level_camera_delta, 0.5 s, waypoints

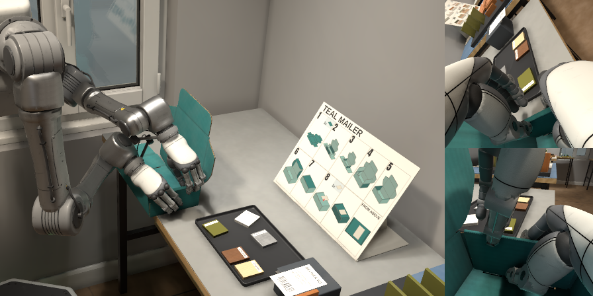R -58 1005 1420, 59 80 13, 42 -17 -89, 5, tips 16 33 134, 25 54 135, 6 53 135, -11 54 130. L -31 948 1430, 21 97 14, -66 4 75, 22, tips 15 -31 135, 25 -69 135, 7 -70 135, -11 -70 132. Base. Camera 1775, 4 50 87, 100 -8 0

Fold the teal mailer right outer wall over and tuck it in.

R500501501500500500495t494514496i497490496m500494497r499499499 L505507493500500500496t501496499i500500500m500500500r500500500 B500500500
